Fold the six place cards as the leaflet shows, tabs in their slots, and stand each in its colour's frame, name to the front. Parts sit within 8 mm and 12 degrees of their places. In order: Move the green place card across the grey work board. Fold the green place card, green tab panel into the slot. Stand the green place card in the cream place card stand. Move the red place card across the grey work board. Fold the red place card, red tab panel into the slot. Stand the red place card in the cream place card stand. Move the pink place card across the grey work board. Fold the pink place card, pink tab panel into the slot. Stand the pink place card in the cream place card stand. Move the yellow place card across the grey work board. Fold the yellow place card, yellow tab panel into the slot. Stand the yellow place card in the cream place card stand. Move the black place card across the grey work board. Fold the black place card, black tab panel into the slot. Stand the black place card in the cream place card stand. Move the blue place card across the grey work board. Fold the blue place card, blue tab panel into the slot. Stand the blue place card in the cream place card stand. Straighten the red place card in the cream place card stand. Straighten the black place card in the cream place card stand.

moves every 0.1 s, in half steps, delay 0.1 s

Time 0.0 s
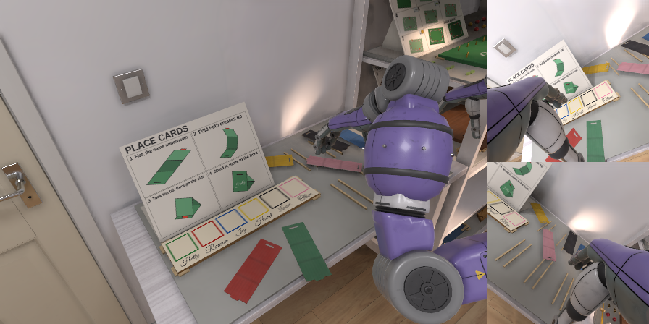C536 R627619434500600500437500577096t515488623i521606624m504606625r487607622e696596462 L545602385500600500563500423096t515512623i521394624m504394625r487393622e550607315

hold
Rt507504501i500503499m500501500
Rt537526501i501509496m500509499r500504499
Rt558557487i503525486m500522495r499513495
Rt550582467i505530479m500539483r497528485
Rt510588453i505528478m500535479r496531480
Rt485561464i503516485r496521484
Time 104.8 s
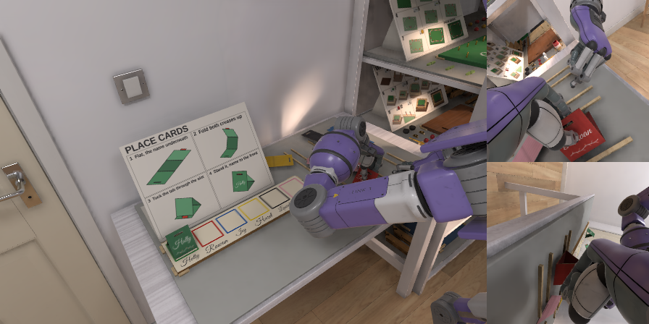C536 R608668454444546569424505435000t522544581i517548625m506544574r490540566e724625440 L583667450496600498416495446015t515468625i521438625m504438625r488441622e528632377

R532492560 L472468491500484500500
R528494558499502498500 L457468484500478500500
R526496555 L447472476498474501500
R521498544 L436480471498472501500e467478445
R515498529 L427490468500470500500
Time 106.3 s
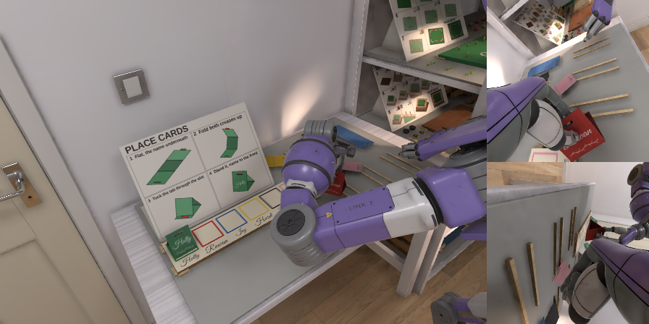C536 R619666473448550569422504438000t522544581i517548625m506544574r490540566e729608445 L552657437497600496448495414014t515468625i521438625m504438625r488441622e515622351

L414494467500470500500
L414496467500470500500
L414498467498470501500
L413500466498470501500
L412502464500470500500
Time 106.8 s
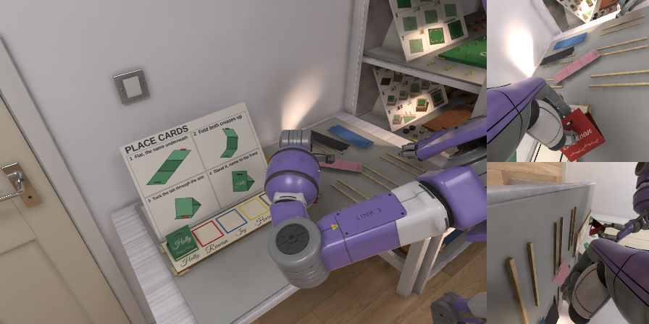C536 R619666473448550569422504438000t522544581i517548625m506544574r490540566e729608445 L529656428499600495474495404014t515468625i521439625m504438625r488441622e513615335

L416502463500470500500
L416498466501470502500t501493498r500503499e501466463
L412498469501470502500
L412500469500470500500
L415500469500470500500
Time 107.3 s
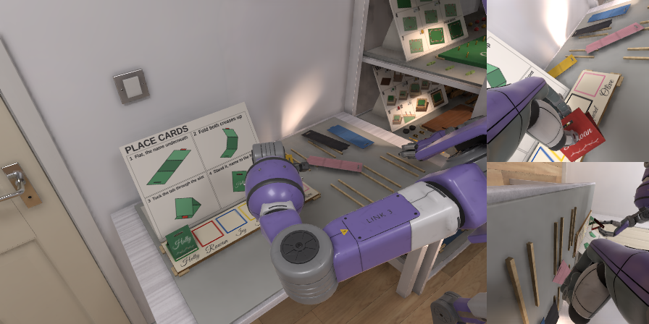C536 R619666473448550569422504438000t522544581i517548625m506544574r490540566e729608445 L505656419500600495502495400014t515467625i521438625m504438624r488442622e513607324

L412500469500470503500
L414498467498470501500
L415496469500470500500
L421500477501472502500
L423508483500476503500
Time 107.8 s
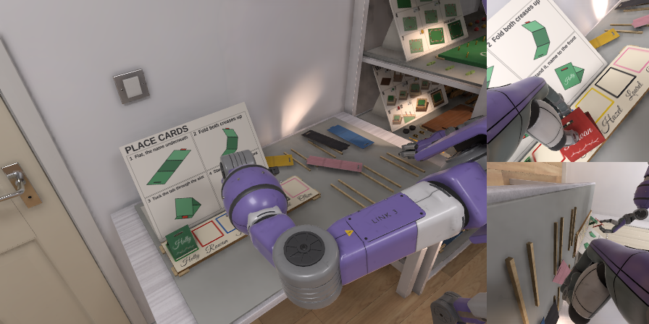C536 R619666473448550569422504438000t522544581i517548625m506544574r490540566e729608445 L482655411502600495530495405014t516467625i521438625m504438624r488442622e514604321

L425512491498478501500
L429512496500480500500
L436516499500484500500
L442520501500486503500
L458522503500490503500t499494498i499505498
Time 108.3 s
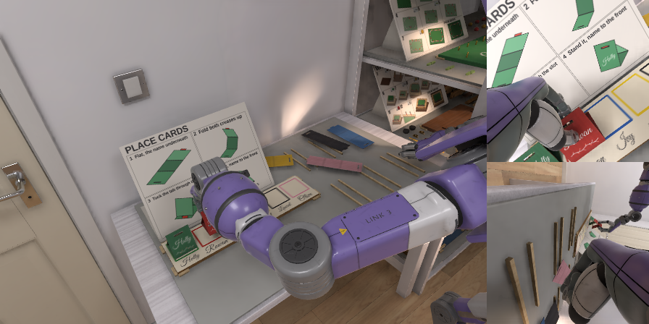C536 R619666473448550569422504438000t522544581i517548625m506544574r490540566e729608445 L462658408503600495548494412014t516467625i521438625m504438624r488442622e513608328

L480524502
L494522502
L498516501
hold
hold
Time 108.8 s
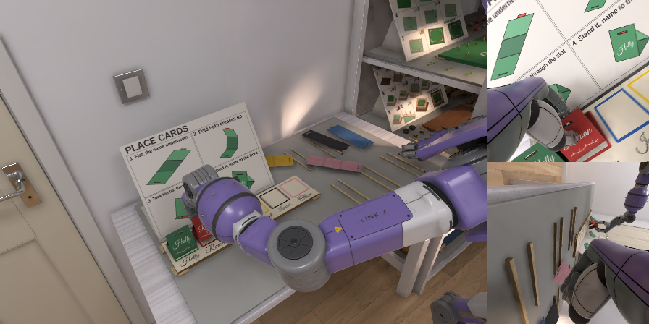C536 R619666473448550569422504438000t522544581i517548625m506544574r490540566e729608445 L456664409503600495552495415014t515468624i521439625m504439624r488442622e513612332

L500500500
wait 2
L500502500
Le499492498
L500506500501500502500
L500510497501502504500
L503514498
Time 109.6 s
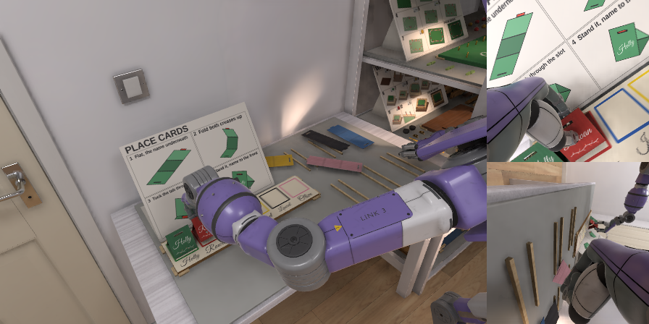C536 R619666473448550569422504438000t522544581i517548625m506544574r490540566e729608445 L456665409502600496552495415014t515468624i521439625m504439624r488442622e513611332

L502508499
L501506502
hold
hold
Li500503499
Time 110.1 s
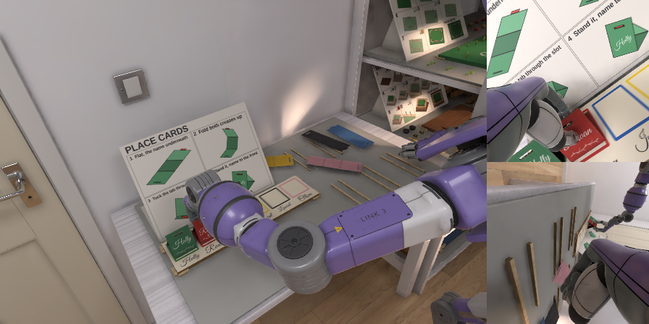C536 R619666473448550569422504438000t522544581i517548625m506544574r490540566e729608445 L456667409500600495551496414014t515468624i521439625m504439624r488443621e513612331

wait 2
Lt500497499i500502500r500501500
Lt500501500i500501500r500501500
Li500499500m500499500r500499500
Lt500502500i500498500m500498500r500498500
Lt500502500i500497500m500497500r500497500
Lt500503500i500497500m500496500r500496500
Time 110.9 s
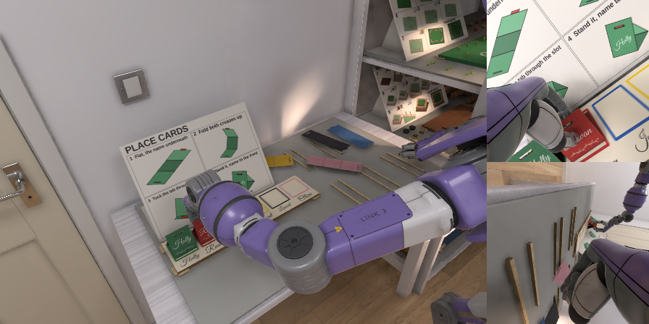C536 R619666473448550569422504438000t522544581i517548625m506544574r490540566e729608445 L456667409500600495551496414018t515470625i521437625m504437624r488441622e513611331

Lt500509500i500491500m500491501r500487500
Lt500513500i500486501m500487501r500487500
Li500489501r500488500
Lr500492500
hold
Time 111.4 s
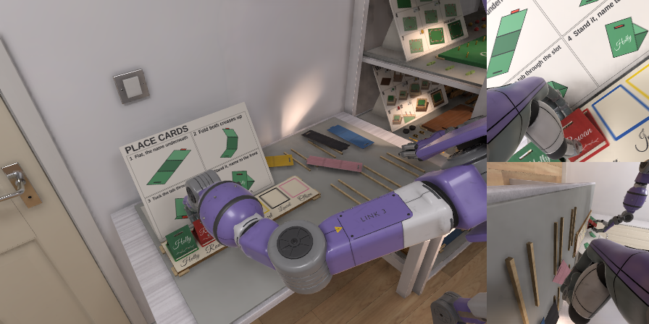C536 R619666473448550569422504438000t522544581i517548625m506544574r490540566e729608445 L456667409500600495551496414044t515483625i521423626m504424625r488426622e513612331

hold
hold
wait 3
L500496500
L500488500
L500474500
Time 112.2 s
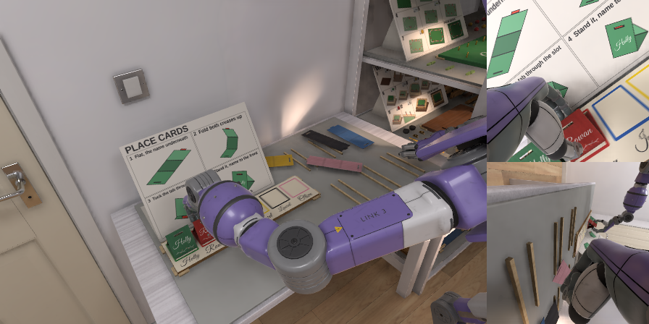C536 R619666473448550569422504438000t522544581i517548625m506544574r490540566e729608445 L456667409500600495551496414046t515484625i521423626m504423625r488423622e513611331

L502462499
L503454498
L509454499t500502500i500498500m500498500r500498500
L526460506503504500500i500497500m500497500r500497500
L548470513503508500500i500498500m500498500r500498500
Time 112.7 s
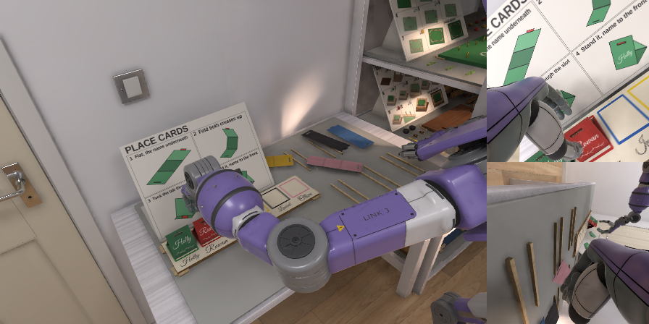C536 R619666473448550569422504438000t522544581i517548625m506544574r490540566e729608445 L458656408500600496551496414048t515485625i521422626m504422625r488422622e512608329

L569480518502510499500t500505500i500494500m500495500r500494500
L585486524503512498500t500502500i500498500m500498500r500498500
L592490526504512499500t500507500i500494500m500493500r500493500
L592492531504512499500t500503500i500498500m500498500r500498500
L586496543502516499500t500507500i500493500m500493500r500493500
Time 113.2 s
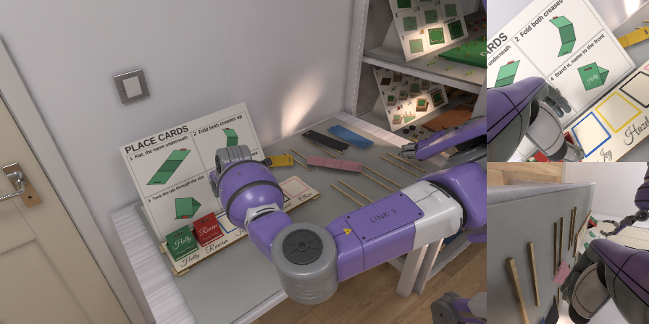C536 R619666473448550569422504438000t522544581i517548625m506544574r490540566e729608445 L479651415499600499542500409060t515490625i521416626m504415625r487415622e513604323

L574504553502518499500t500503500i500497500m500498500r500498500
L568510560502520499500t500505500i500495500m500495500r500495500
L568514562499522498500e494528548
L569514564499522498500t500503500i500497500m500496500r500496500
L567512561500520500500t500503500i500497500m500497500r500497500
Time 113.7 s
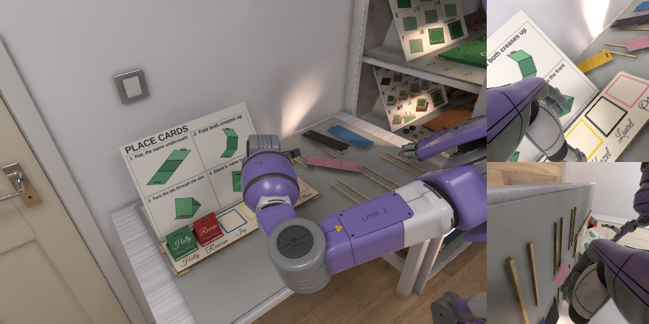C536 R619666473448550569422504438000t522544581i517548625m506544574r490540566e729608445 L499653430500600500525500403072t515497625i521410626m504410625r487409622e513610331

L569510561502520499500
L572508565500522500500t500502500i500498499m500498500r500498500
L571508567500522500500
L571512567500520500500t501502500i500498500m500498500
L567512565502520499500r500499500
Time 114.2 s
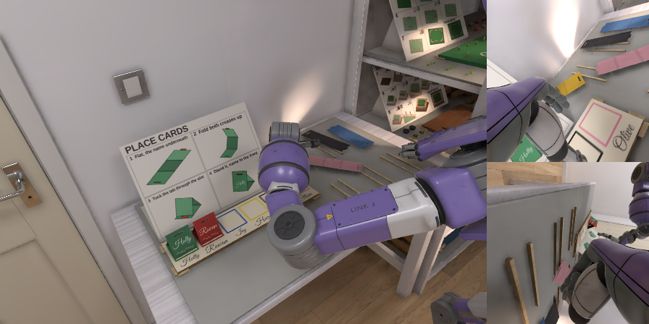C536 R619666473448550569422504438000t522544581i517548625m506544574r490540566e729608445 L518655447500600500505500400078t514500625i521407625m504406625r487406622e514619348

L567514565500522500500t500502500m500498500r500498500
L566512564501520502500t500501500
L570514566502520499500t500501500i500499500r500498500
L568510567502520499500t500501500m500499500e525506571
L566508564500520500500i500498500
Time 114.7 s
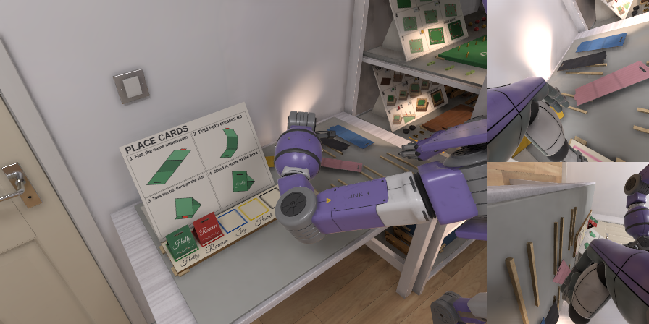C536 R619666473448550569422504438000t522544581i517548625m506544574r490540566e729608445 L537659465500600500486500401083t515502625i521404626m504404625r487404622e519624367

L561510560501518502500t500501500
L558516555498516501500
L546522548498514501500
L537526543497512502500
L531528537497510502500
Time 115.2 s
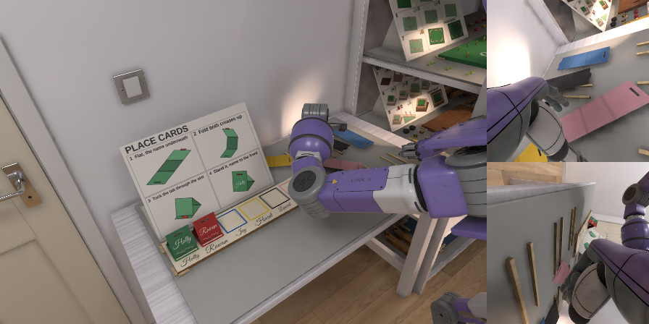C536 R619666473448550569422504438000t522544581i517548625m506544574r490540566e729608445 L552664480499600498470498405085t515503625i521403626m504404625r487403622e528625385

L525530532497508502500
L515530519498506501500
L507526507
L501518502
L500510500
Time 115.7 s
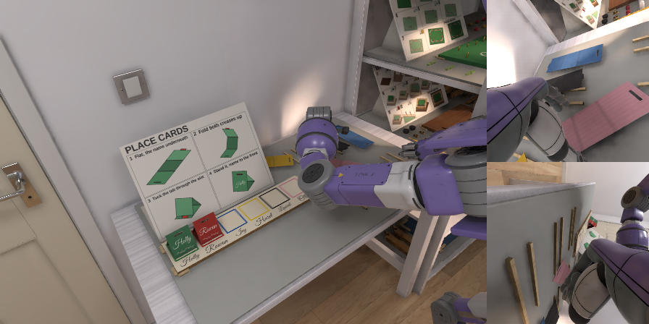C536 R619666473448550569422504438000t522544581i517548625m506544574r490540566e729608445 L557671485498600496465495406085t515503625i521403626m504404625r487403622e535626393

hold
hold
L500500500
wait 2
L500502500
L498506501i500501500
L498512501t500496501m500501500
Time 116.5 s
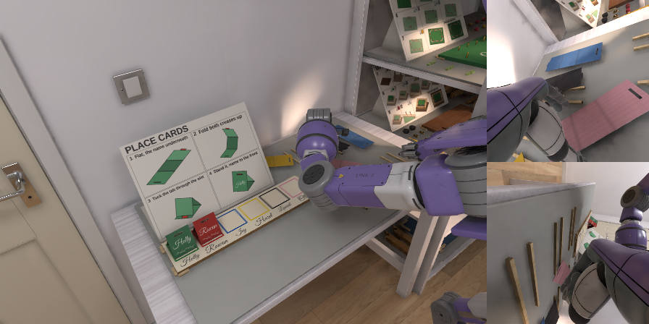C536 R619666473448550569422504438000t522544581i517548625m506544574r490540566e729608445 L557672485498600496465495406085t515503625i521403626m504404625r487403622e535627393

L500518500t500499500m501500500
L502520499t500497500m500501500
L502518499t500494501i500503501m500502500
L501514502t500502500i500500499m500499500
L501510502i500499499m500499500
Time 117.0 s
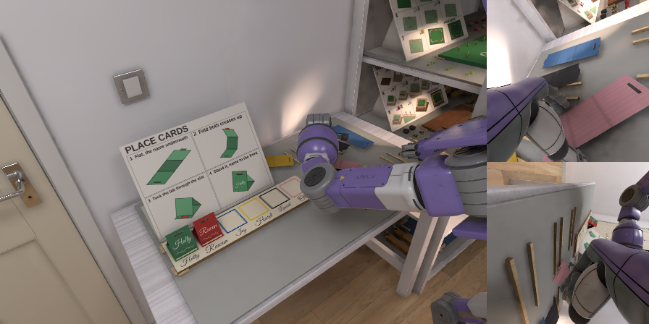C536 R619666473448550569422504438000t522544581i517548625m506544574r490540566e729608445 L557676485498600496465495406080t515499625i521404626m504405625r487403622e536629392

L500506500i500498499
Lt500502499
hold
L497502500
hold
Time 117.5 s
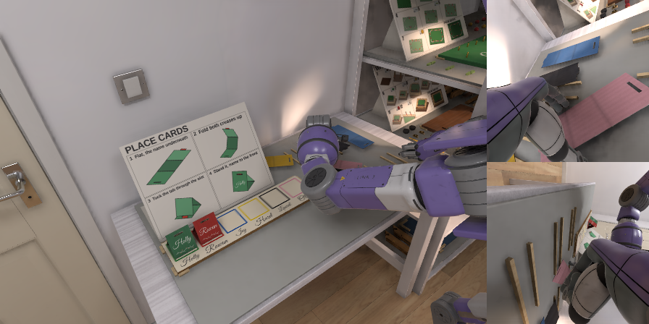C536 R619666473448550569422504438000t522544581i517548625m506544574r490540566e729608445 L557677485498600496465496406085t515503624i521403625m504404625r487403622e536629392

hold
Lt500497500i500504500m500503500r500502500
Lt500491500i500509500m500509500r500508500
Lt500487500i500513500m500512500r500511500
Lt500488500i500513500m500512500r500511500
Lt500488500i500513500m500512500r500511500
Lt500490500i500505500m500512500r500510500
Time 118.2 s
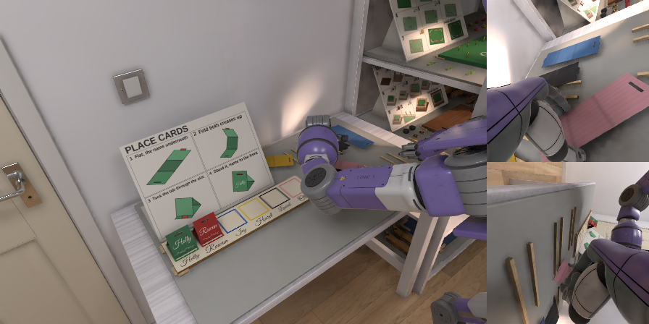C536 R619666473448550569422504438000t522544581i517548625m506544574r490540566e729608445 L557677485498600496465496406062t515491624i521416625m504413625r487414622e536629392

Lt500502500i500501500m500505500r500505500
Lt500499500i500501500m500498500r500502500
Lt500494500i500505500m500500499r500504500
Lr500502500
Lr500503500
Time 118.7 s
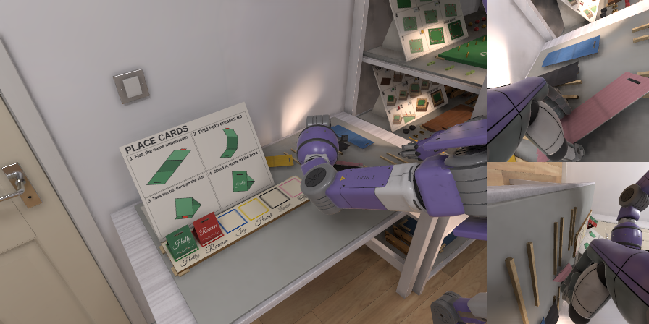C536 R619666473448550569422504438000t522544581i517548625m506544574r490540566e729608445 L557677485498600496465496406050t515486624i521422625m504419625r487423622e536629392

Lt500494499i500506499m500503500r500503500
Lr500504500
L500500497m500503500
L502496499t500496499i500504500m500503500r500503500
L500494500t500498500
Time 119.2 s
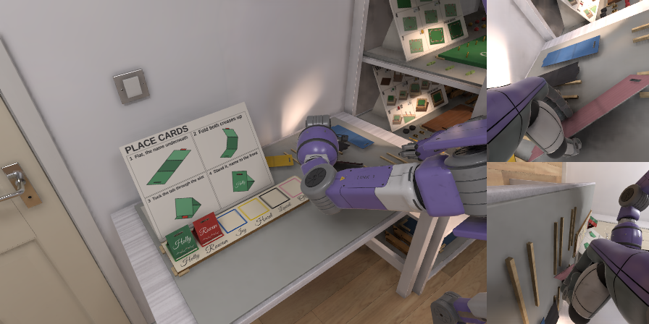C536 R619666473448550569422504438000t522544581i517548625m506544574r490540566e729608445 L557678485498600496465496406038t515478624i521428625m504423625r487428622e536629392

L501490502t500500501i500499500r500496500
L500488500t500502501i500497501r500494500
L498486501t500505501i500495501m500499501
L498484501
L500482500i500498500
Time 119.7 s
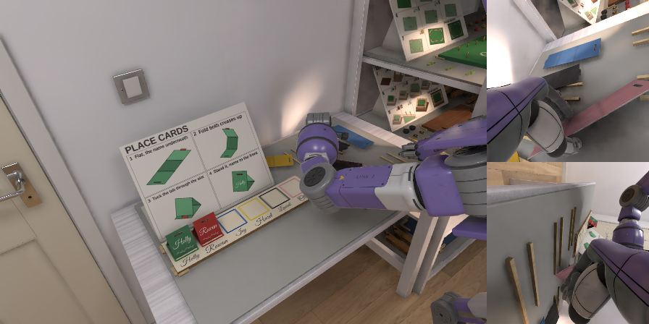C536 R619666473448550569422504438000t522544581i517548625m506544574r490540566e729608445 L557675485498600496465495406036t515478624i521428625m504425625r487425622e536628392

L502482499
L500488500
L501492502
hold
hold
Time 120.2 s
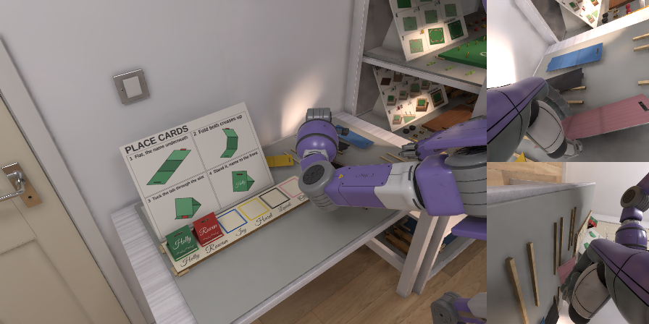C536 R619666473448550569422504438000t522544581i517548625m506544574r490540566e729608445 L557671485498600496465495406042t515481625i521425626m504424625r487424622e535627393

hold
L502504499502504499500t500502500i500498500m500498500r500498500
L502506499503508498500
L502508499503510498500t500504500i500496500m500497500r500496500
L502508499503510498500t500502500i500498500m500499500r500499500
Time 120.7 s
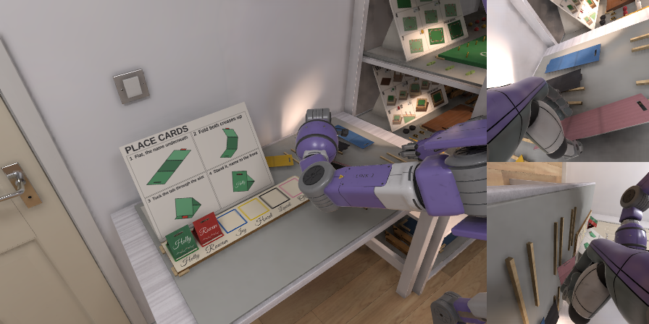C536 R619666473448550569422504438000t522544581i517548625m506544574r490540566e729608445 L557672485499600497463497407044t515483625i521424626m504423626r487423622e535628392

L500508500503510498500t500504500i500496500m500496500r500496500
L500508500504510499500t500502500i500498500m500498500r500499500
L500508500504510499500t500505500i500496500m500496500r500496500
L502506499503508498500t500502500i500499500m500499500r500498500
L503504500503508498500t500505500i500496500m500496500r500495500
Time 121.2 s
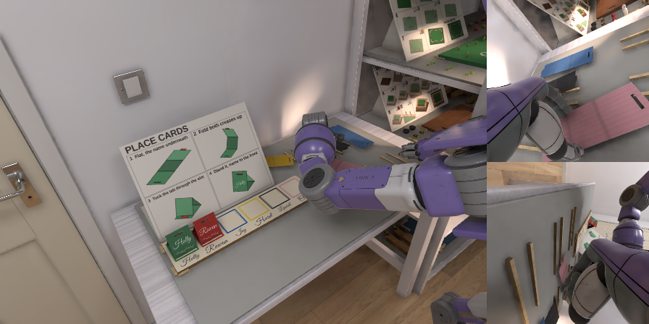C536 R619666473448550569422504438000t522544581i517548625m506544574r490540566e729608445 L557674485500600501454501411053t515487625i521419626m504419626r487419622e535629392

L501504502505510497500t500502500i500498500m500498500r500498500
L501504502505510497500t500505500i500495500m500495500r500495500
L502504499503510498500t500502500i500497500m500497500r500498500
L503506498503510498500t500505500i500495500m500495500r500495500
L504508499503510498500
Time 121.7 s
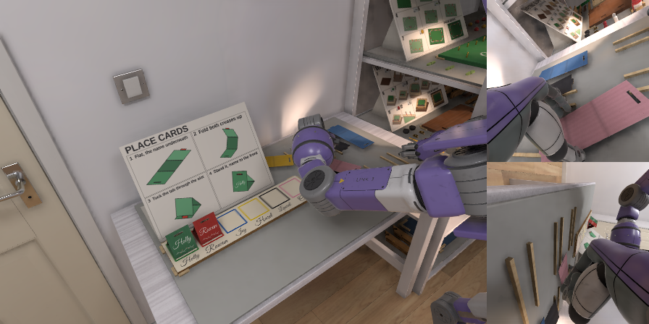C536 R619666473448550569422504438000t522544581i517548625m506544574r490540566e729608445 L558675486503600504446505416064t515492625i521414626m504414626r487413622e536630391

L503506500503508498500t500505500i500496500m500496500r500496500
L503506500503508498500i500497500m500497500r500497500
L502504499t500504500i500496500m500496500r500496500
Lt501504500i500496500m500496500r500496500
L499498498t501504500m500496500r500496500
